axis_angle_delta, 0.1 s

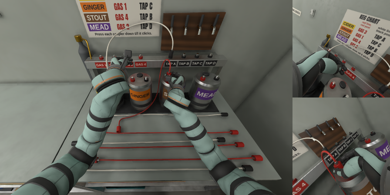R 671 -127 227, 87 46 -16, 47 -88 -1, 15, tips 15 26 104, 18 53 106, 3 53 105. L 626 47 326, 78 -57 -27, -60 -80 -4, 0, tips 12 -52 98, 17 -37 102, 4 -34 100. Base. Head 0 32. Camera 215 -20 532, 70 1 -71, 0 -100 -2

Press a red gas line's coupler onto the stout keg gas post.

right position: 0.0 0.1 -0.6; rotation: 0.08 1.00 0.04 0.2; gripper: 0.0; thumb: 0.2 3.3 -1.6; index: -0.2 -2.4 -1.1; middle: 0.0 -1.1 -0.5
left position: 0.1 0.0 0.0; thumb: 0.6 -2.0 -1.5; index: -0.2 1.6 -1.1; middle: 0.0 0.4 -0.3
base: 0.0 0.0 0.0
